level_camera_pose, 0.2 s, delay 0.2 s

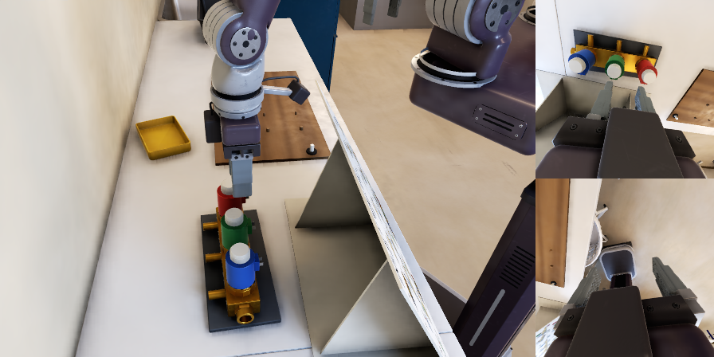R 311 355 1150, 0 100 0, 77 0 64, 94. L -35 400 499, 0 100 2, -16 -2 99, 42. Base. Camera 571, 1 63 78, 100 -2 0
R578589538500600500577500564094 L491600375500600502484498599042 B500500500

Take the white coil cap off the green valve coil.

L489604369500600501482499598042
